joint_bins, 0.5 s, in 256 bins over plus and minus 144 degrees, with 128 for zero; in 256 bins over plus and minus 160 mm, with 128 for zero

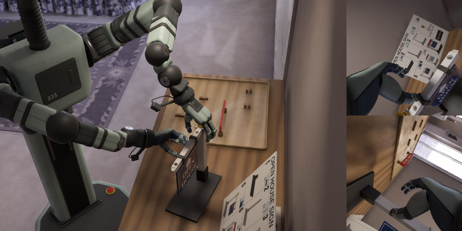R joints 91 -16 42 89 -21 40 -145, 436 251 870, 84 34 -42, -37 93 0, 51, tips 13 7 105, 20 71 105, 5 71 105, -9 34 55. L joints 130 32 57 101 70 6 -13, 562 214 1053, -1 6 -100, -97 -24 0, 55, tips 13 -7 105, 20 -74 105, 5 -74 105, -8 -34 55. Torso joints 738. Base. Camera 1237 -424 1918, -59 48 -65, 66 75 -5

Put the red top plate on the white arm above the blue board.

128 128 128 128 128 128 128 160 128 128 128 128 128 128 128 128 128 128 128 128 131 139 124 124 128 128 118 100 128 124 128 128 136 128 128 135 128 128 128 128 129 128 128 128
